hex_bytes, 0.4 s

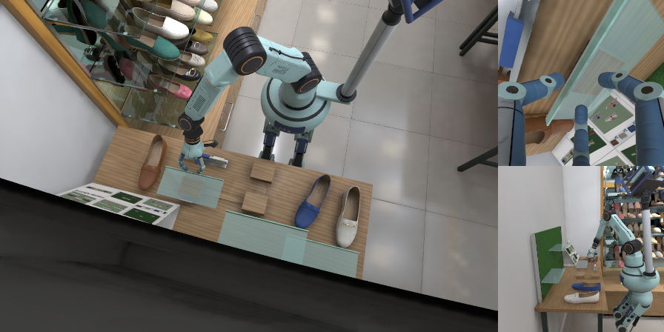R -249 1191 435, -10 91 -40, -23 -42 -88, 47, tips 0 -31 147, 28 16 147, -27 16 146. Base. Camera 1291, -1 94 34, 100 1 0

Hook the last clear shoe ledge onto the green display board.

7ED7D78B8800800800B488008397F37B67CB7EA8457D87E8800800800
